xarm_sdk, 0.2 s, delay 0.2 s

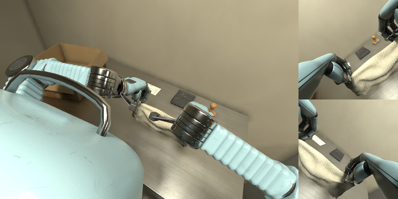R 494 -76 1055, -1 0 -100, 100 2 -1, 0, tips 16 82 125, 24 98 126, 7 99 127, -11 96 123, -27 99 106. L 491 128 1056, 0 -1 -100, -100 -1 0, 1, tips 16 -82 124, 24 -100 127, 7 -101 127, -11 -98 122, -28 -101 106. Camera 135 -91 1462, 66 33 -68, 51 -85 9
right.set_servo_cartesian([494.3, -76.3, 1055.4, -179.5, 0.1, 90.9])
right.set_gripper_position(0)
right.move_thumb(16.4, 81.8, 124.6)
right.move_index(24.3, 97.5, 126.4)
right.move_middle(6.8, 99.1, 126.9)
right.move_ring(-11.4, 96.2, 122.6)
right.move_little(-27.1, 98.8, 106.3)
left.set_servo_cartesian([490.5, 127.9, 1056.1, 179.7, -0.4, -89.7])
left.set_gripper_position(10)
left.move_thumb(16.3, -82.4, 124.1)
left.move_index(24.4, -99.7, 126.6)
left.move_middle(6.5, -100.6, 126.8)
left.move_ring(-11.4, -97.9, 122.4)
left.move_little(-27.9, -100.7, 106.3)

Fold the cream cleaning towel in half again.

right.set_servo_cartesian([494.5, -76.1, 1055.4, -179.5, 0.1, 90.9])
right.set_gripper_position(1)
right.move_thumb(16.4, 82.5, 124.2)
right.move_index(23.7, 97.2, 126.4)
right.move_middle(6.8, 98.5, 126.7)
right.move_ring(-11.5, 96.9, 122.7)
right.move_little(-27.1, 98.7, 106.3)
left.set_gripper_position(0)
left.move_thumb(16.5, -84.0, 123.5)
left.move_index(24.1, -98.4, 126.5)
left.move_middle(6.5, -100.3, 126.7)
left.move_ring(-11.4, -98.3, 122.4)
left.move_little(-27.8, -101.0, 106.3)
